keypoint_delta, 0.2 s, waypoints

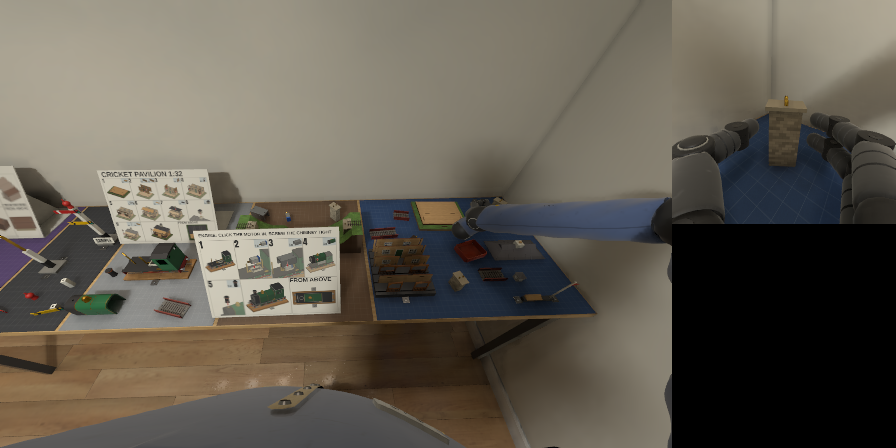R 702 687 727, 81 11 58, 58 0 -81, 65, tips 0 -45 177, 15 43 178, -15 43 178. Base. Camera 750, 0 74 68, 100 1 0

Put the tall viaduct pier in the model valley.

R489495492497504504503505496t500500500i500500500m500500500 B500500500
